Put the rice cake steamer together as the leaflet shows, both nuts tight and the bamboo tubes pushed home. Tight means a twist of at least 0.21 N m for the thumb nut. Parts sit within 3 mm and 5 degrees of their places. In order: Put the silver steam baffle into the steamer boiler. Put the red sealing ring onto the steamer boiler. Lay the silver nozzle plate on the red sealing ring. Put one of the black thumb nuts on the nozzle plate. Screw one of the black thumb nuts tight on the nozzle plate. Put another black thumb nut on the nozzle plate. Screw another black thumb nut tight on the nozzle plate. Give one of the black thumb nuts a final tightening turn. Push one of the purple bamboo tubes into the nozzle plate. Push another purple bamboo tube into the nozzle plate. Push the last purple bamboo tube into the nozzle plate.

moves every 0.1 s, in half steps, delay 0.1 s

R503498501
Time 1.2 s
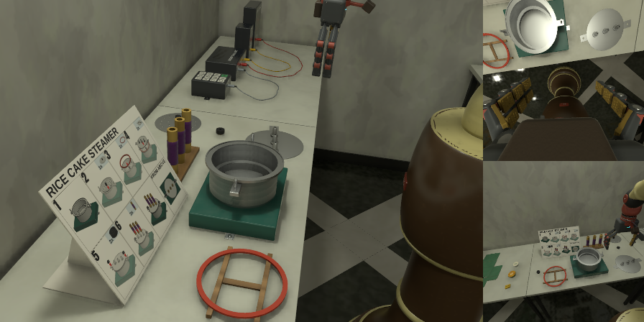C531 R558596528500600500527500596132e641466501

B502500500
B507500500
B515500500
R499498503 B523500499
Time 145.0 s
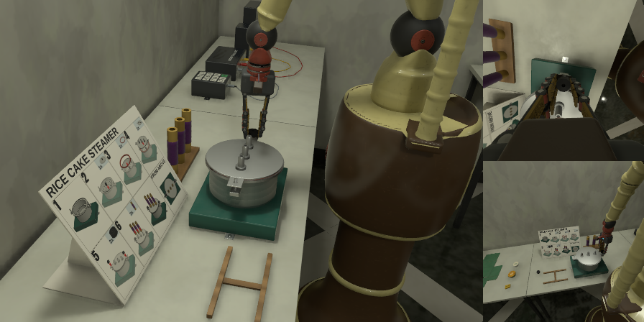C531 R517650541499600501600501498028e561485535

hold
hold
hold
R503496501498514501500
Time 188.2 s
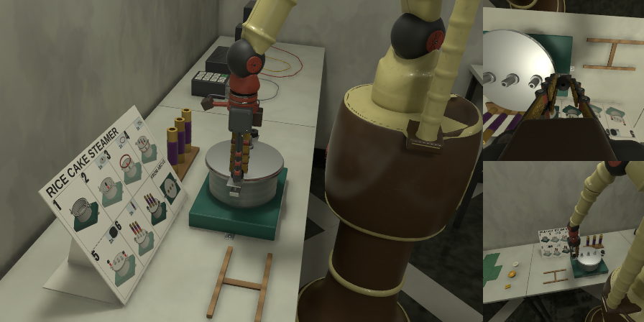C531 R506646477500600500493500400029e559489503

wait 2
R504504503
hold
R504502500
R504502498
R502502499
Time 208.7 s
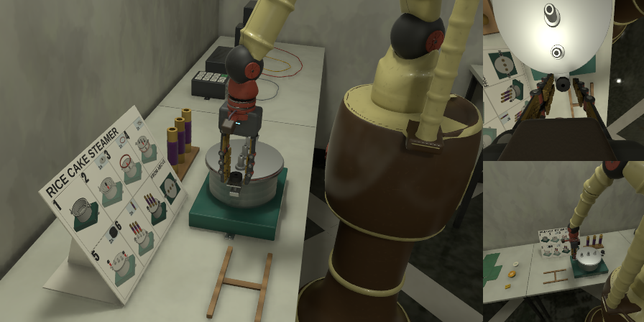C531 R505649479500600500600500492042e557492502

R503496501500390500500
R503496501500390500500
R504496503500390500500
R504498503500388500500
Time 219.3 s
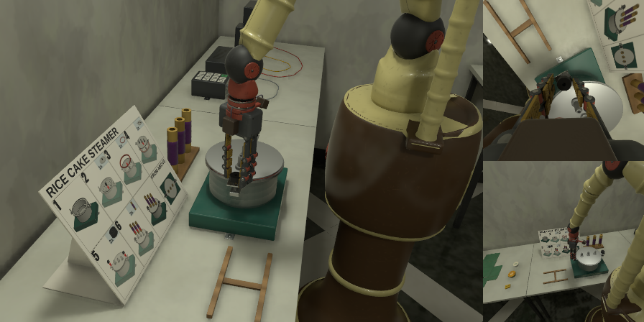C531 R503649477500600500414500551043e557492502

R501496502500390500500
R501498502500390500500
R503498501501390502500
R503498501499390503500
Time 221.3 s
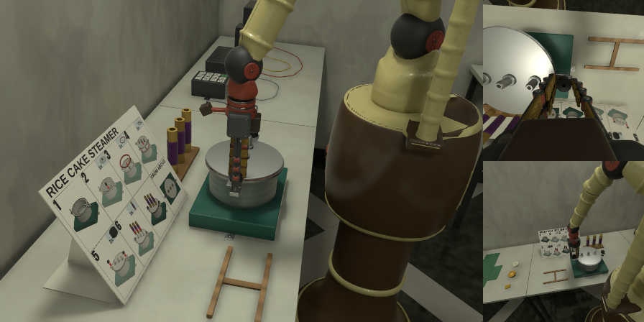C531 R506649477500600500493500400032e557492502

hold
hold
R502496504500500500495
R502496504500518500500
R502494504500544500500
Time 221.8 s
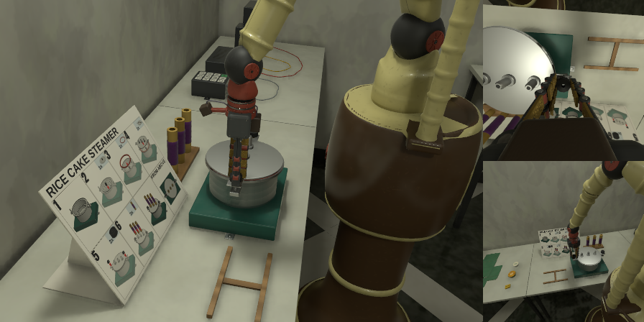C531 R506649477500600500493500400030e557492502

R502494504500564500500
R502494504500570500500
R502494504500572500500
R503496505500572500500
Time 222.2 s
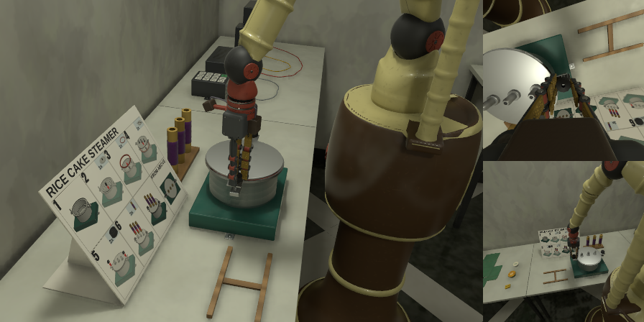C531 R505649476500600500451500413030e557492502

R503496505501572502500
R503496505501570502500
R503496505500570500500
R503496505500572500500
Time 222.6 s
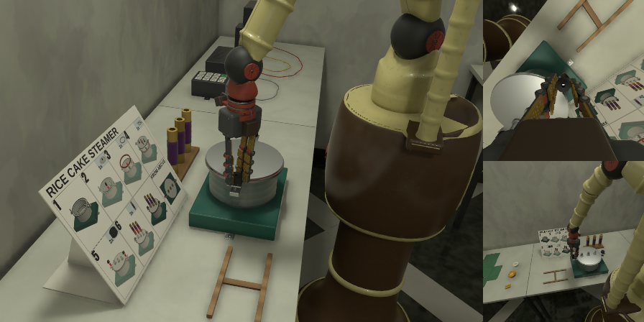C531 R504649476500600500419500441030e557492502

R506496506500572500500
R506496506500572500500
R506494506500572500500
R506494506500572500500
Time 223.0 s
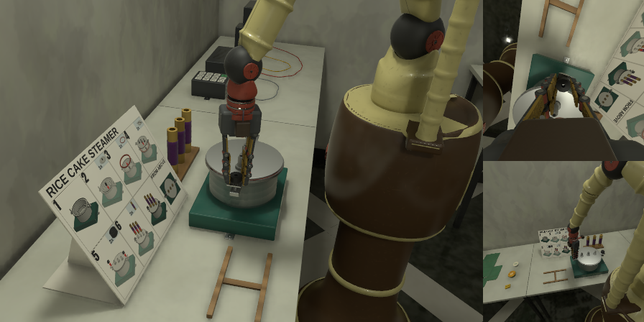C531 R503649476500600499400500493030e557492502

R507494505502570499500
R507494505502570499500
R507494505502570499500
R507494505502572499500
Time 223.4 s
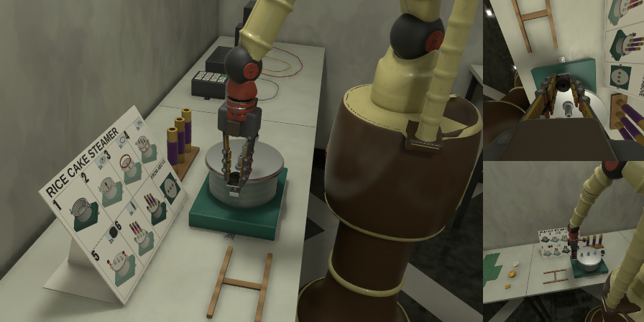C531 R503649477500600500409500541030e557492502

R507494505500572500500
R506494503500572500500
R506494503502572499500
R506494503501570497500
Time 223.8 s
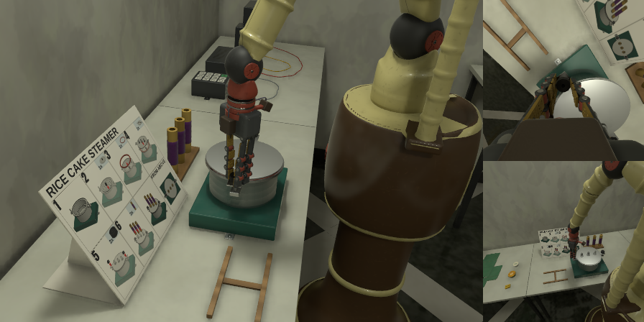C531 R503649478499600499435500576030e557492502

R506492503499570498500
R508494502500572500500
R508494502500572500500
R507494501499572498500
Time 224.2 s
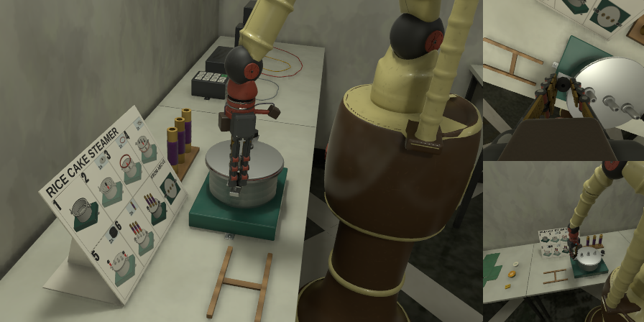C531 R503649478499600500478500598030e557492502

R507494501499570498500
R507492501499570498500
R505492502499570498500
R505494502499572498500
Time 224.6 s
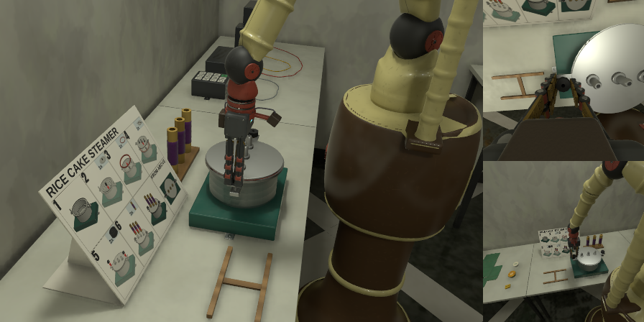C531 R503649479499600500527500596030e557492502

R505494502499572498500
R505494502500572500500
R504494500500572500500
R503494501498570501500
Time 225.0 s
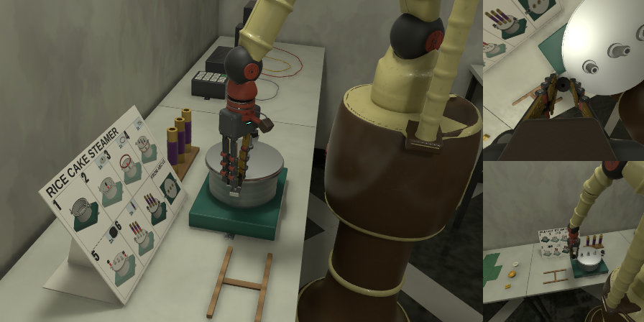C531 R504650479500600500570500572029e557492502

R503494501498570501500
R504494500498572501500
R505494502498572501500
R505494502498570501500
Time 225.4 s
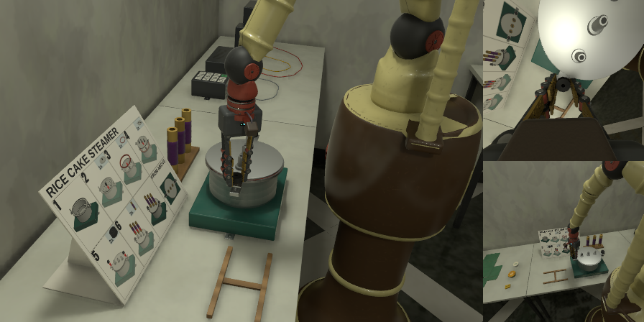C531 R505650479500600500596500530029e557492502

R504494500498570501500
R504494500500570500500
R503494501500572500500
R503494501500572500500
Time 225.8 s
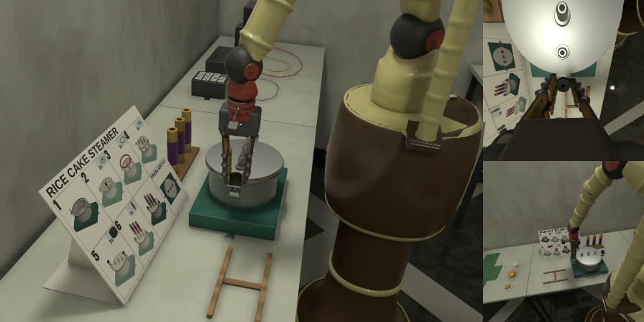C531 R505650479500600500598500481029e557492502

R502494504500570500500
R504494503498570501500
R504494503498554501500
R504494503500526500500
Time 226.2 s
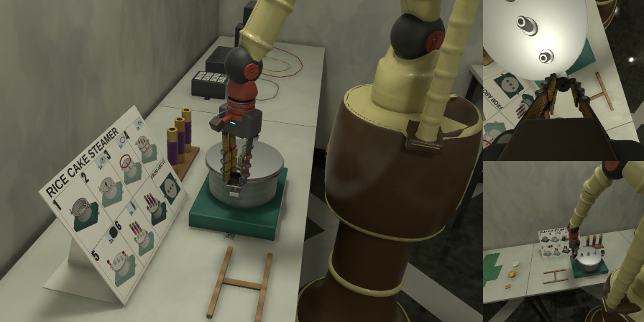C531 R506650478500600500573500432029e557492502

hold
hold
R502494504500500500515
R502494504500500500513
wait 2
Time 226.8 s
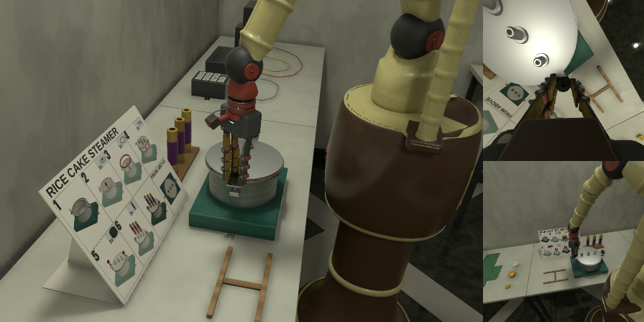C531 R506650478500600500569500427029e557492502

hold
R503496501
hold
R502496499
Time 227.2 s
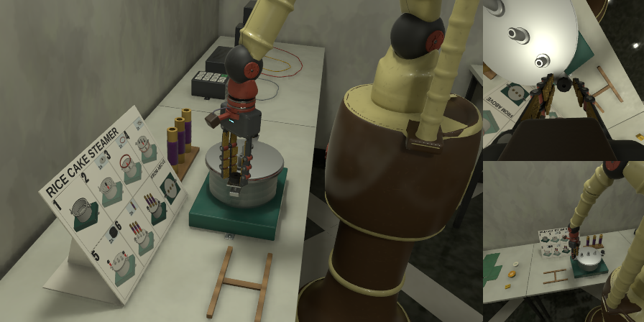C531 R506649479500600500569500427042e557492502

R502494499500490500500
R502494499500452500500
R503496501500414500500
R503496501500394500500
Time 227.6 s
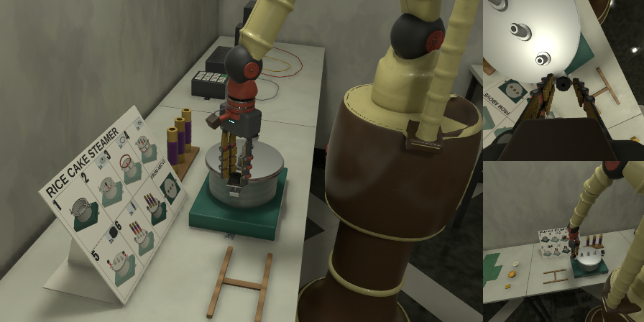C531 R506649478500600500577500437043e557492502

R504496503500390500500
R504496503500388500500
R504496503500390500500
R503496501500390500500
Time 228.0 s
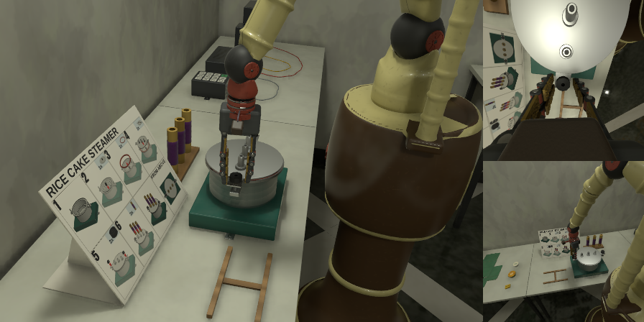C531 R505649479500600500600500508043e557492502

R503496501500390500500
R501498502500390500500
R501498502500390500500
R502496504500390500500
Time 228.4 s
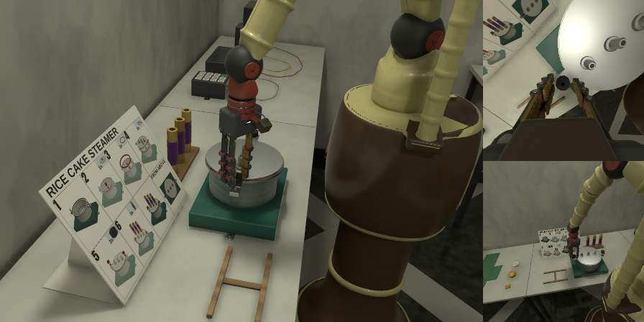C531 R504649479500600500566500575043e557492502

R502496504500390500500
R504498503500390500500
R503498501500388500500
R503496501500388500500
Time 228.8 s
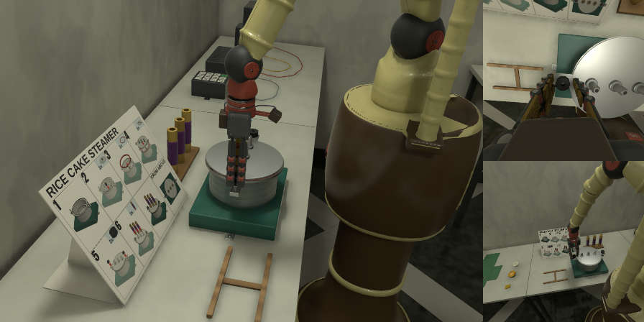C531 R503649479500600500494500600043e557492502

R503496501500390500500
R503496501500390500500
R503496501500390500500
R503496501500390500500
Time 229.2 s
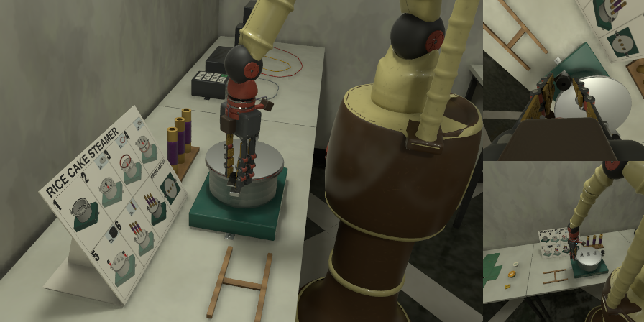C531 R503649478500600500419500559043e557492502

R503498501500390500500
R503498501500390500500
R501496502500390500500
R503496501498390501500
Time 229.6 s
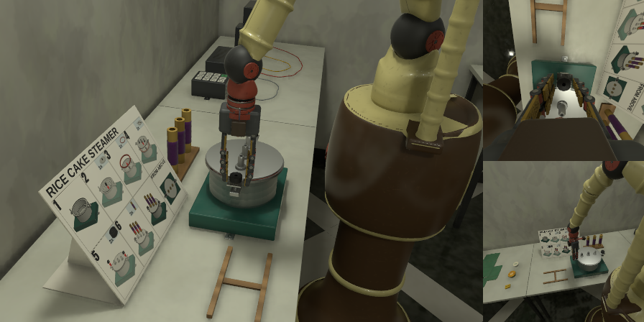C531 R504649477500600500401500485043e557492502

R502496499498390501500
R503496501501390502500
R501496502501388502500
R503496501500390500500
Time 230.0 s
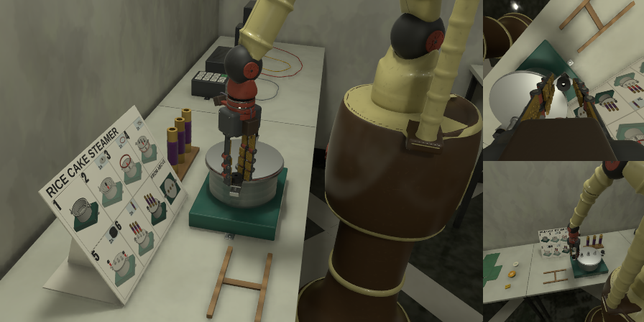C531 R505649476500600500440500420043e557492502

R503496501500400500500
R501496502500438500500
R503498501500476500500
hold
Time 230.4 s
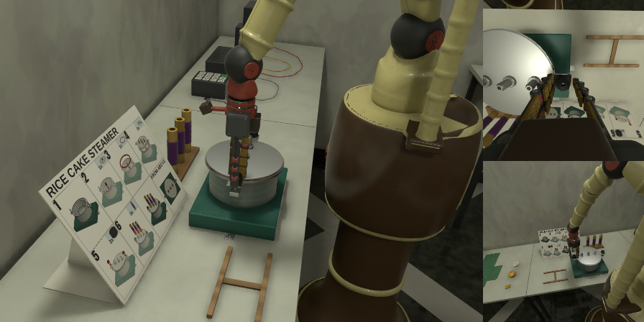C531 R505649477500600500491500400043e557492502

R503496501
R504496503500500500484
hold
hold
R501496502
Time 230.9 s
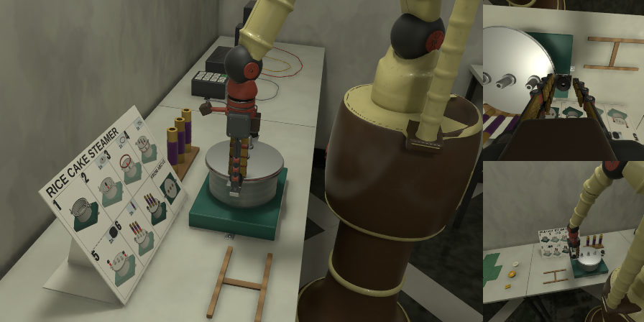C531 R505649477500600500493500400043e557492502

hold
hold
hold
hold
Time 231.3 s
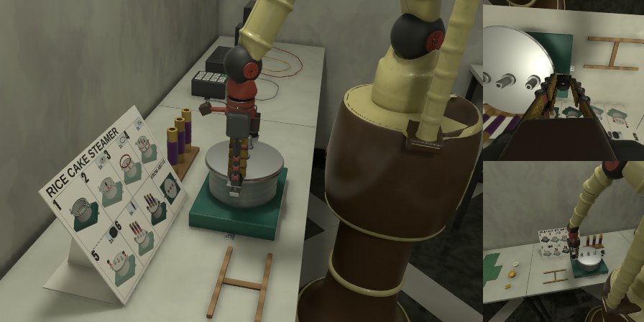C531 R505649477500600500493500400030e557492502

R503496501498500501495
R504496503498514501500
R504496503500534500500
R504498503500550500500
R504498503500554500500
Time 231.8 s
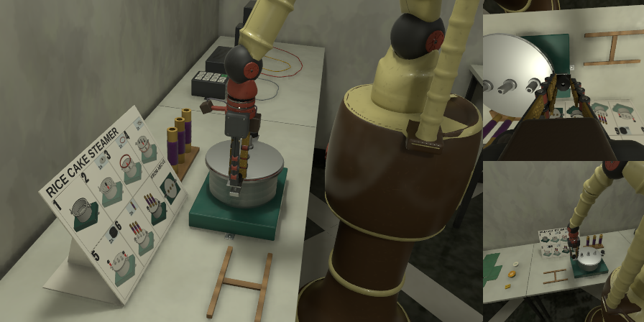C531 R505649477500600500478500402030e557492502

R504498503500556500500
R503498501500556500500
R503498501500556500500
R504496503500554500500
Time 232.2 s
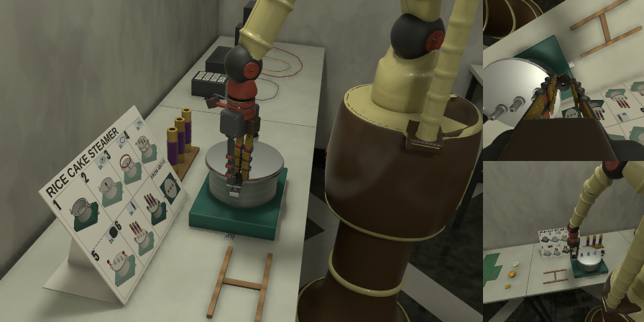C531 R505649476500600500442500418030e557492502

R504496503500554500500
R504496503500554500500
R504496503500556500500
R504496503500556500500
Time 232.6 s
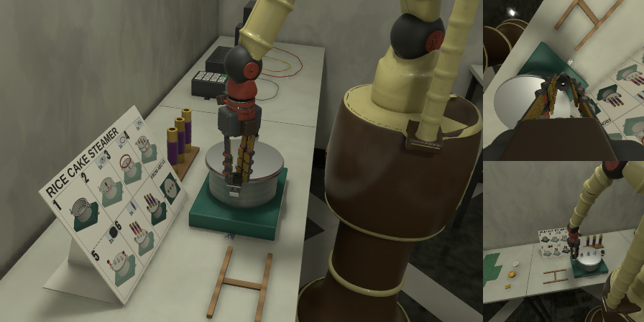C531 R504649476500600500416500446030e557492502

R504496503500554500500
R505496502500554500500
R505496502500554500500
R505496502500556500500
